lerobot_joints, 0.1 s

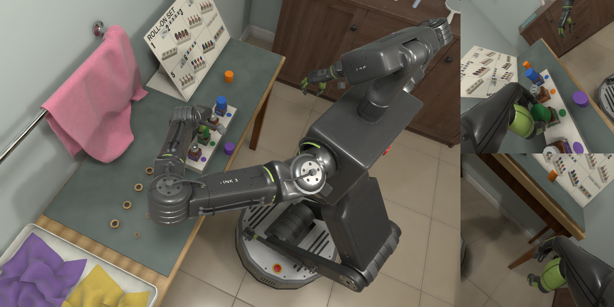R joints 31 91 -80 113 -120 8 -171, 317 -381 717, 0 0 -100, 87 49 0, 33, tips 15 23 124, 23 71 125, 6 71 125, -10 41 66, -21 39 60. L joints 112 62 -125 117 104 -36 -20, 416 187 893, 0 0 -100, -44 90 0, 18, tips 15 -24 124, 15 -68 125, 6 -45 62, -10 -43 56, -22 -42 51. Torso joints 375. Base. Camera -45 611 1836, 31 -39 -87, -71 -70 6
{"right_j1.pos": 31.2, "right_j2.pos": 91.2, "right_j3.pos": -80.2, "right_j4.pos": 113.0, "right_j5.pos": -120.2, "right_j6.pos": 8.5, "right_j7.pos": -171.3, "right_grip.pos": 34, "right_thumb_x.pos": 15.1, "right_thumb_y.pos": 22.9, "right_thumb_z.pos": 124.4, "right_index_x.pos": 23.4, "right_index_y.pos": 70.7, "right_index_z.pos": 125.1, "right_middle_x.pos": 6.3, "right_middle_y.pos": 70.8, "right_middle_z.pos": 125.0, "right_ring_x.pos": -9.7, "right_ring_y.pos": 40.6, "right_ring_z.pos": 65.7, "right_little_x.pos": -21.3, "right_little_y.pos": 39.2, "right_little_z.pos": 59.6, "left_j1.pos": 111.7, "left_j2.pos": 62.4, "left_j3.pos": -125.4, "left_j4.pos": 117.4, "left_j5.pos": 104.1, "left_j6.pos": -35.7, "left_j7.pos": -20.1, "left_grip.pos": 19, "left_thumb_x.pos": 15.3, "left_thumb_y.pos": -23.8, "left_thumb_z.pos": 124.1, "left_index_x.pos": 14.9, "left_index_y.pos": -68.3, "left_index_z.pos": 124.9, "left_middle_x.pos": 6.2, "left_middle_y.pos": -45.2, "left_middle_z.pos": 62.5, "left_ring_x.pos": -9.8, "left_ring_y.pos": -42.8, "left_ring_z.pos": 56.0, "left_little_x.pos": -21.9, "left_little_y.pos": -42.2, "left_little_z.pos": 50.7, "t1.pos": 374.7, "forward.pos": 0.0, "left.pos": 0.0, "turn_left.pos": 0.0}

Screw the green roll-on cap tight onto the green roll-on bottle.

{"right_j1.pos": 31.2, "right_j2.pos": 91.1, "right_j3.pos": -80.2, "right_j4.pos": 113.0, "right_j5.pos": -120.1, "right_j6.pos": 8.5, "right_j7.pos": -171.4, "right_grip.pos": 34, "right_thumb_x.pos": 15.2, "right_thumb_y.pos": 22.7, "right_thumb_z.pos": 124.4, "right_index_x.pos": 23.6, "right_index_y.pos": 70.4, "right_index_z.pos": 125.0, "right_middle_x.pos": 6.3, "right_middle_y.pos": 71.1, "right_middle_z.pos": 125.8, "right_ring_x.pos": -9.7, "right_ring_y.pos": 40.6, "right_ring_z.pos": 65.5, "right_little_x.pos": -21.1, "right_little_y.pos": 38.6, "right_little_z.pos": 59.3, "left_j1.pos": 107.9, "left_j2.pos": 61.6, "left_j3.pos": -120.9, "left_j4.pos": 113.4, "left_j5.pos": 113.9, "left_j6.pos": -40.6, "left_j7.pos": -36.9, "left_grip.pos": 3, "left_thumb_x.pos": 15.8, "left_thumb_y.pos": -37.7, "left_thumb_z.pos": 121.1, "left_index_x.pos": 16.9, "left_index_y.pos": -54.9, "left_index_z.pos": 121.6, "left_middle_x.pos": 6.3, "left_middle_y.pos": -44.4, "left_middle_z.pos": 63.0, "left_ring_x.pos": -9.9, "left_ring_y.pos": -43.0, "left_ring_z.pos": 55.8, "left_little_x.pos": -21.6, "left_little_y.pos": -42.2, "left_little_z.pos": 50.6, "t1.pos": 374.6, "forward.pos": -0.1, "left.pos": 0.0, "turn_left.pos": 0.0}
